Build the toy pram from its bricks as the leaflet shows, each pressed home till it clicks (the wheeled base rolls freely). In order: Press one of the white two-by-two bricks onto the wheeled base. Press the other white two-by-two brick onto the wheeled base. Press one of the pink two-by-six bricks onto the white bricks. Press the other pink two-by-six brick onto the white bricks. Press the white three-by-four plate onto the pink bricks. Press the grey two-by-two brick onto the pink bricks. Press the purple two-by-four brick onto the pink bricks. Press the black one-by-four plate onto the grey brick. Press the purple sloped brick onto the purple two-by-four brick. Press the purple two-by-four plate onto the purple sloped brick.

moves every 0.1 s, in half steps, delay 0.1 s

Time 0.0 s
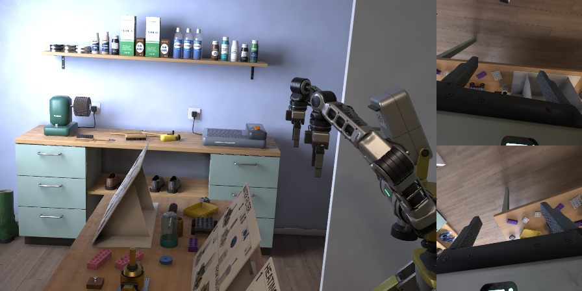C514 R577611705500600500489500401110e630589742 L580611615500600500489500401110e621590565

hold
R500498500 L500498500
R500490500e500490500 L500490500e500490500
R500480500e500478500 L500480500e500480500
R500470500e500468500 L500470500e500468500
R500462500e500462500 L500462500e500462500
R500454500e499458497 L500454500e499456502
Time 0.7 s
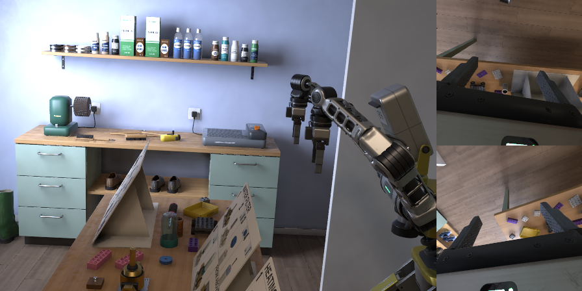C514 R577607705500600500489500401110e630585742 L580607615500600500489500401110e621586565

R500446500e499454494 L500446500e499454504
R500448500e499454494 L500448500e499454504
R500454500e501456498 L500456500e500456500
R500460500e500458500 L500460500e501458498
R500460500e500458500 L500458500e500458500
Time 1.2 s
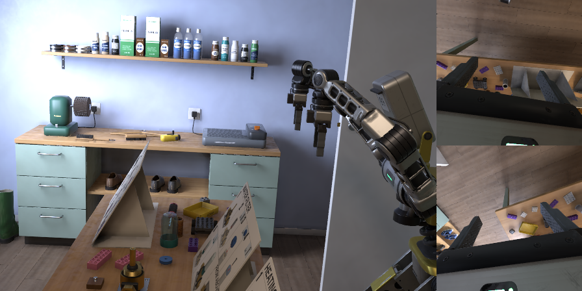C514 R577593705500600500489500401110e630573741 L580594615500600500489500401110e621574566

R500460500e499460502 L500460500e500460500
R500458500e500460500 L500458500e500458500
R500460500e499460502 L500460500e500458500
R500458500e500458500 L500458500e500458500
R500460500e500458500 L500460500e498460499
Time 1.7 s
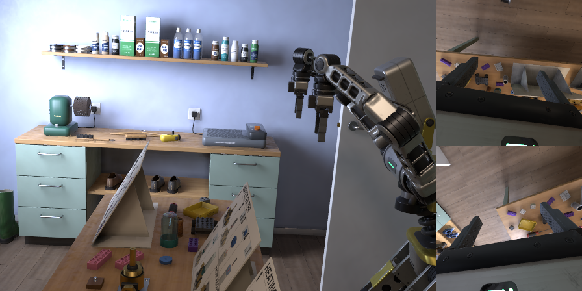C514 R577582705500600500489500401110e630562741 L580583615500600500489500401110e621563566

R500458500e500458500 L500458500e500458500
R500460500e499458502 L500460500e500458500
R500458500e500458500 L500458500e500458500
R500458500e500458500 L500458500e500458500
R500458500e500458500 L500458500e500458500
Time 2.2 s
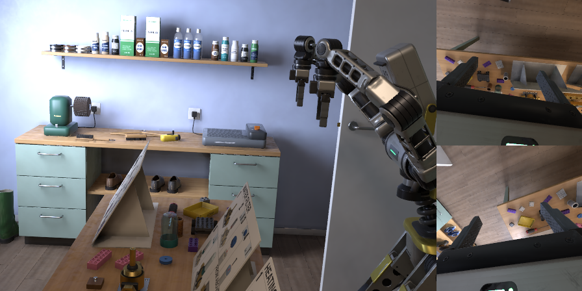C514 R577571705500600500489500401110e630551741 L581572615500600500489500401110e621552566

R500460500e501458503 L500460500e500458500
R500458500e500458500 L500458500e500458500
R500458500e500458500 L500458500e500458500
R500458500e500458500 L500458500e500458500
R500458500e500458500 L500458500e500458500
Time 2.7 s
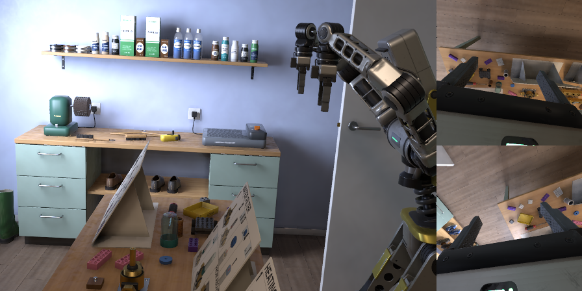C514 R577560705500600500489500401110e630539741 L580561615500600500489500401110e621541566

R500462500e501458503 L500462500e501460498
R500468500e501462506 L500470500e501462496
R500478500e500470507 L500480500e499472494
R500490500 L500488500
hold
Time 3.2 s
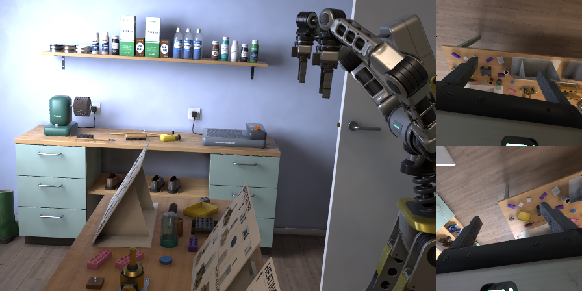C514 R577551705500600500489500401110e630529742 L581552615500600500489500401110e621530565

hold
hold
hold
hold
R496500499500508500500
R491502499501516503500e506490494
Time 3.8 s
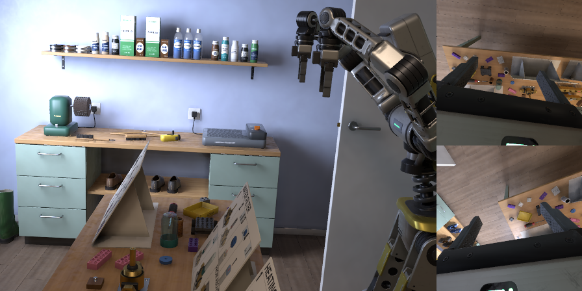C514 R577551705500600500489500401110e630529742 L581551615500600500489500401110e621530565

R487504498499524504500e512484493 L500500500
R484506499500530507500e514482490
R483506501500534507500e514484490
R483504501498536506500
R483504501498536506500
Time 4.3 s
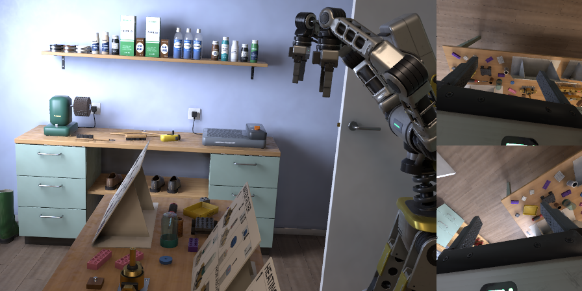C514 R574552705496600501467499406110e632526740 L581552615500600500489500401110e621530565

R483504501498536506500
R483506501498534506500
R481506499498534506500
R482506498498534506500e503494492
R482506498496536507500
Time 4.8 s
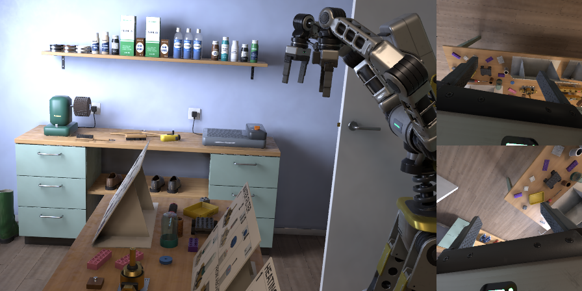C514 R569553705491600501438495422110e632525739 L581551615500600500489500401110e621530565

R484506499496536507500
R484508499496534507500
R484508499496534507500
R484506499496534507500
R484504499496534507500
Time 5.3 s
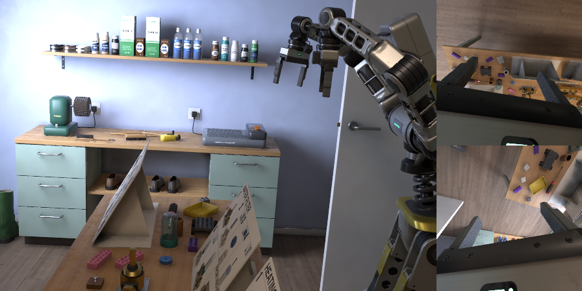C514 R565555705485599501417488446110e632524738 L580551615500600500489500401110e621530565

R483504501496534507500
R483504501494534506500
R483506501494534506500
R483506501493534507500
R481508499493534507500
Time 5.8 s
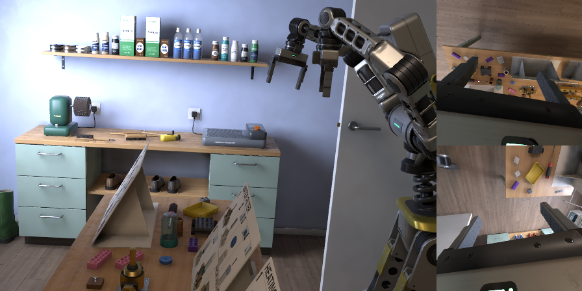C514 R560557705480598502405482476110e632524736 L580551615500600500489500401110e621530565

R484506499493534507500
R484506499493534507500
R484506499493534507500
R483508501493534507500
R481506499491534506500
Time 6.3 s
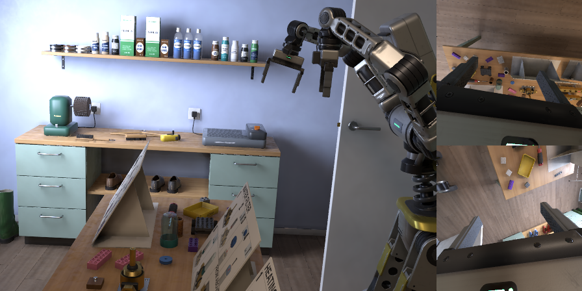C514 R556558705475597503404475508110e631524735 L581551615500600500489500401110e621530565

R479506498490532508500
R481506497490532508500
R484506499491534506500e493506500
R484504499490534508500
R481506499490534508500
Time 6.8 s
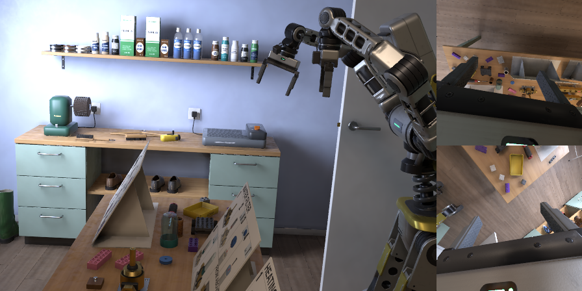C514 R551560704470595503413471539110e630525734 L581551615500600500489500401110e621530565

R481506499488532507500
R481506499488532507500
R483506501488532507500
R483506501488532507500
R483506501487532508500
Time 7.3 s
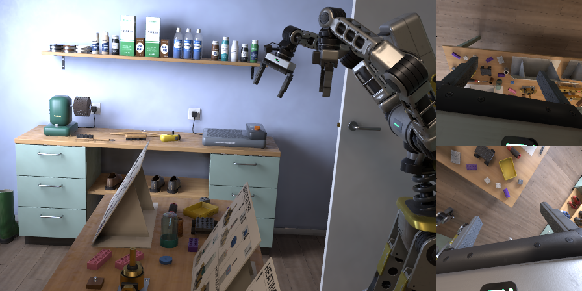C514 R546562704465594504431471567110e629525733 L580551615500600500489500401110e621530565

R481506499487532508500
R481506499487532508500e492510502
R482506498488532507500
R483506501486532507500e491510503
R484506499486532507500
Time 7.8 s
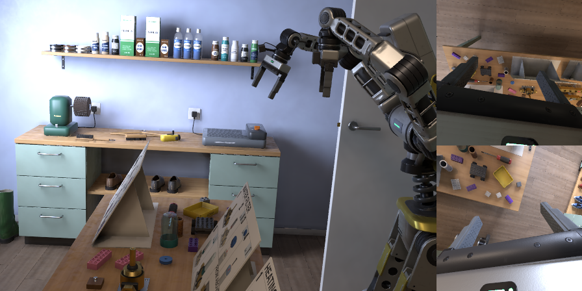C514 R541564704460591504456477587110e627527733 L580551615500600500489500401110e621530565

R484506499486532507500
R482506498486532507500
R482506498486530507500e493506500
R482506498486530507500
R483504501484530509500e493508503
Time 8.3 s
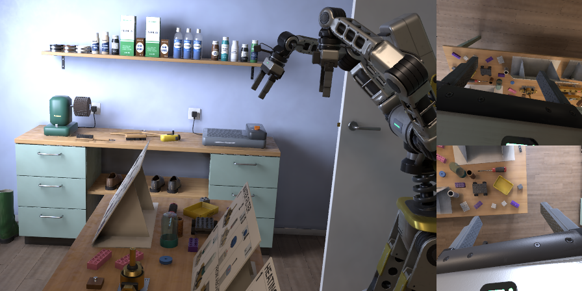C514 R536565704455589505485487598110e625528732 L581551615500600500489500401110e621530565

R484502499484530509500
R488504499487524506500
R492504502491518503500
hold
R500500500499502502500
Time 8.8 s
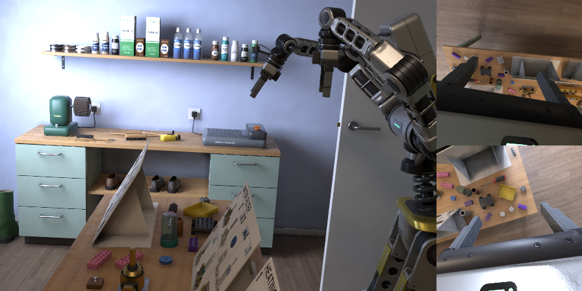C514 R533566704451587505510500600110e624529732 L580551615500600500489500401110e621530565

hold
hold
R500526500500500486500
R500552500497500472500
R498566499496500466500
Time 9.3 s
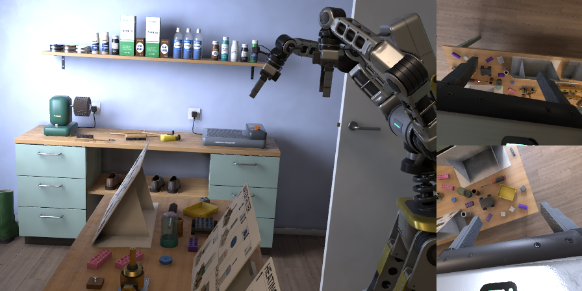C514 R533568704453588505511500599110e623530731 L581551615500600500489500401110e621530565

R499564502496500466500
R502560501497500465500
R501554498498500467500
R501536498497500479500
hold
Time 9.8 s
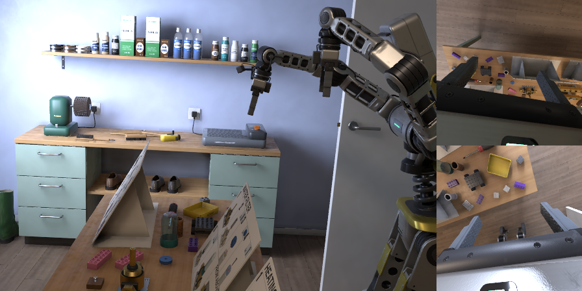C514 R533584704483599502511500599110e610544721 L581551615500600500489500401110e621530565

hold
hold
hold
R498500499 B505500501
B515500503
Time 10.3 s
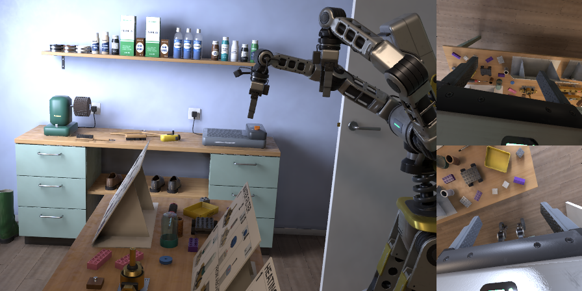C514 R533586704487599501511500599110e609547719 L580551615500600500489500401110e621530565

B526500506
B537500508
B546500510
B554501512
B559501513
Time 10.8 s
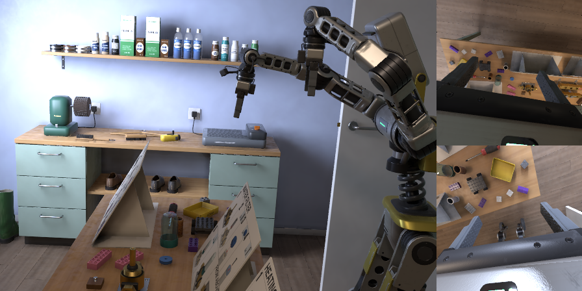C514 R517586702486599501509500600110e593547719 L567551614500600500491500400110e608530565

B564501514
B567501515
B569501515
B568501515
B566501514
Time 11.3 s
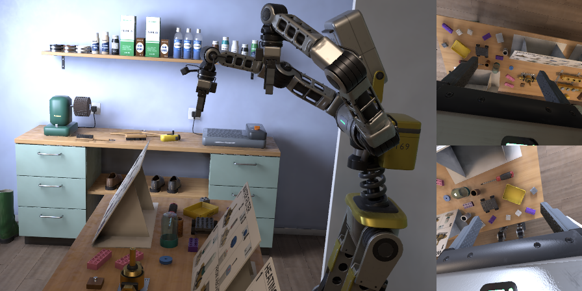C514 R480586696486599500503500600110e555547717 L535551611500600500497500400110e578530564

B562501513
B556500512
B549500511
B541500509
B531501507
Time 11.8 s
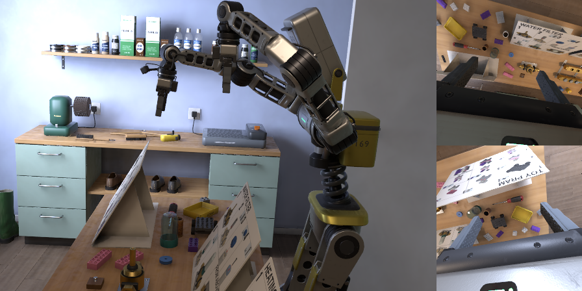C514 R447586689487599500499500600110e521547713 L505552607500600500502500400110e551530562

B521501505
B510500503
hold
hold
hold
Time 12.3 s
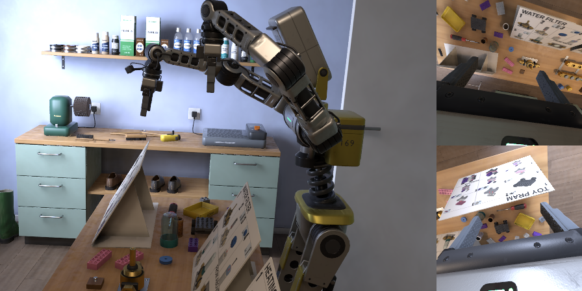C514 R436586686487599499497500600110e510547711 L496552605500600500503500400110e543530561

hold
hold
hold
hold
R510510499500508500500
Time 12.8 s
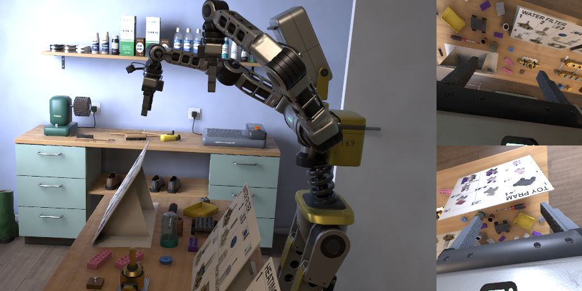C514 R437586686486599499497500600110e510547712 L496551605500600500503500400110e543530561

R522520500498516499495
R539534499498524496500
R552546498498532496494
R556552499498536496500
R555548500498536496496e513492549
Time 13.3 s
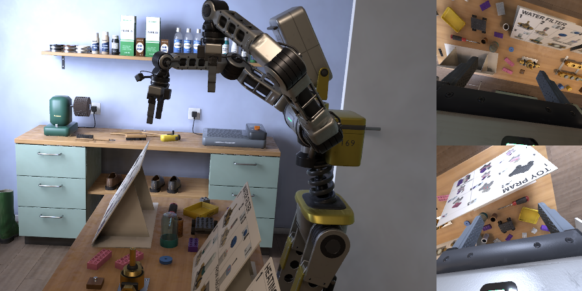C514 R446594686488599501517501598102e513542722 L496551605500600500503500400110e543530561

R557546497498534496500
R558546493498534496497
R557548494498536496500
R554550498496536495497e507502526
R555552500496536495500
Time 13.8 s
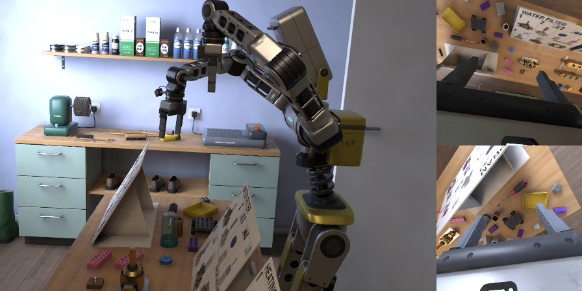C514 R461607685491600502548502588092e517539732 L496551605500600500503500400110e543530561

R556550499496536495496e503506524
R557548497499536494500e502510523
R558548495499534494497e496518524
R557548494498534496500
R557548494498536496497
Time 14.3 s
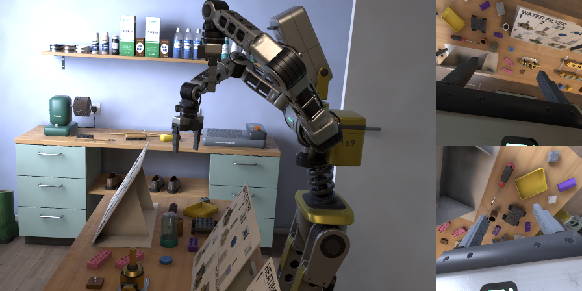C514 R476620684496600502574502568085e518542738 L496551605500600500503500400110e543530561

R557548497498536496500e501508510
R554544498498534496500e496520517
R544538498498528496500
R530528498498520496500
R514514500499512497500
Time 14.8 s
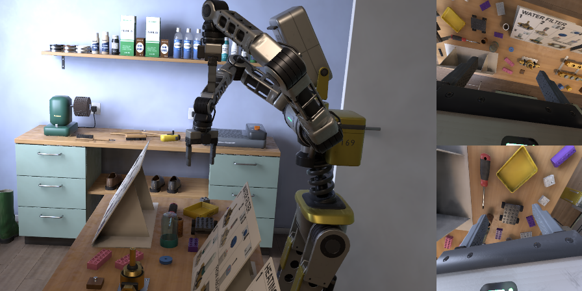C514 R489632683499600500590500543082e517544741 L496551605500600500503500400110e543530561

R504504501500504500503
hold
R500500500500500500495
hold
hold
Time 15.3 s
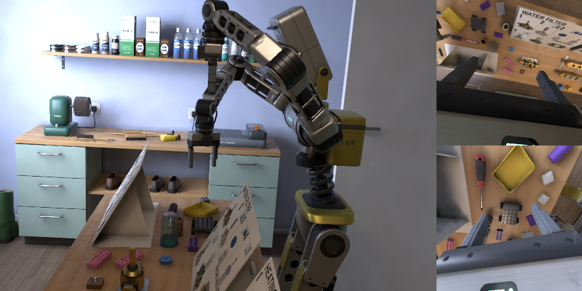C514 R490633683500600500592500540080e517544741 L496551605500600500503500400110e543530561

R513516506500496500500
R527534513500492500493e498522518
R543554522500490500500e495542533
R556568528500488500495e495554540
R564576533500486500500e498568547
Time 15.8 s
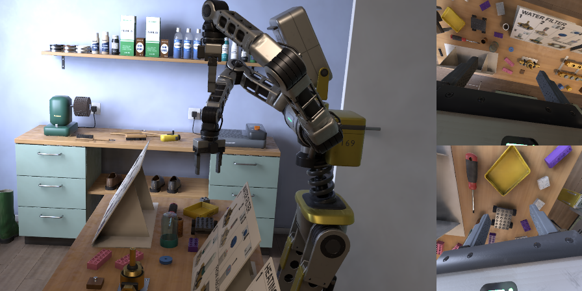C514 R497641687500600500589500545068e517549745 L496551605500600500503500400110e543530561

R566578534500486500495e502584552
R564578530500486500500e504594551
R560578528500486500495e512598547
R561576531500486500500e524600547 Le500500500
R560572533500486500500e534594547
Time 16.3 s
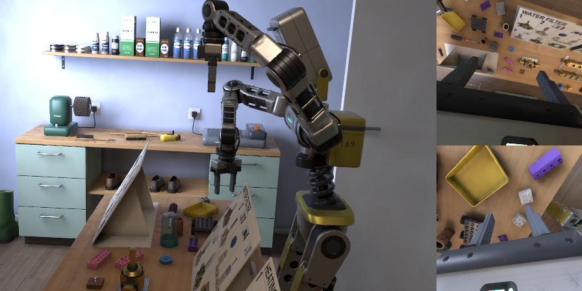C514 R514662695500600500582500557058e517571758 L496552605500600500503500400110e543531562

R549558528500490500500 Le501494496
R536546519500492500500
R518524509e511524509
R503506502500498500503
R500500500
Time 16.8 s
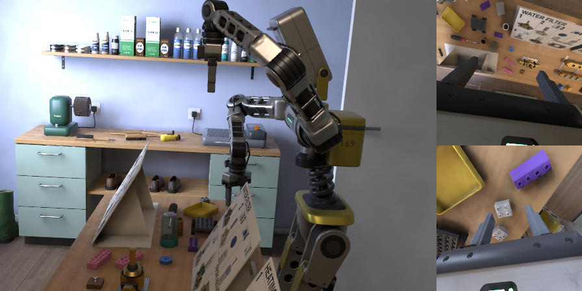C514 R523674700500600500578500563059e523587765 L496552605500600500503500400110e543530561

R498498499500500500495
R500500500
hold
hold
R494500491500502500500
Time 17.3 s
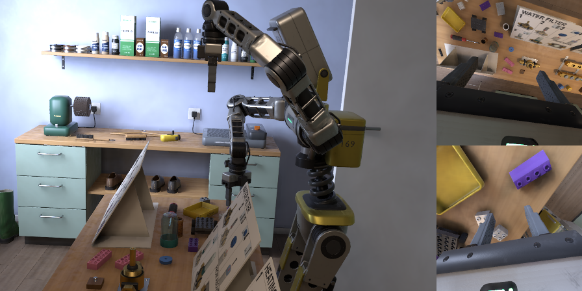C514 R523674700500600500578500563056e524587765 L496551605500600500503500400110e543531562

R488502482
R480504472500504500500
R477506466501506498500
R474506463500508500500
R476504465500506500500
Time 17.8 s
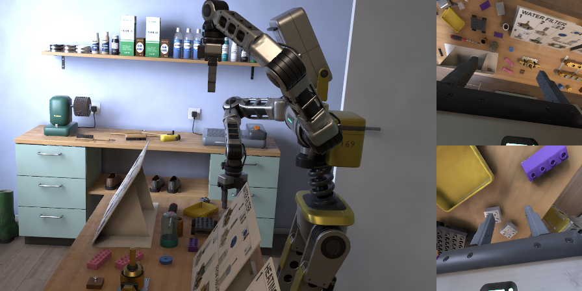C514 R519675694500600500580499560056e519589760 L496551605500600500503500400110e543531562

R480504472500504500500
R486502481500504500500
R494500491
R498500496
hold
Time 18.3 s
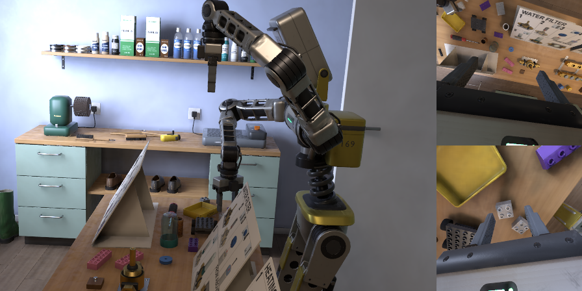C514 R515675688500600500582499557056e515590754 L496551605500600500503500400110e543531562

hold
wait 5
R496516492498502499496
R491530484498506499494
R493530488
R496524495
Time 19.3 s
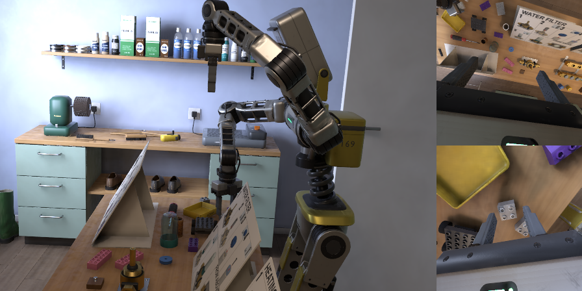C514 R514679686501600500584500555050e515593752 L496551605500600500503500400110e543531562

R500520500
R502518501
hold
R500504500499500502503
Re498494496
